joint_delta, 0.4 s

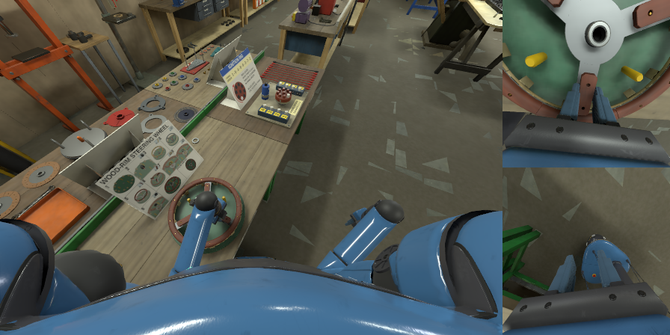R joints 50 -7 120 0 -113 -159, 272 -442 101, 0 0 -100, -94 -34 0, 40. L joints -15 -15 123 1 -102 -102, 347 137 77, 10 -5 -99, 88 -46 11, 26. Torso joints 789. Base. Camera 101 -1 848, 55 -1 -83, -2 -100 0

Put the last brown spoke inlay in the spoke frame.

R499501499500500501500 L500497486500518500475 B500500500
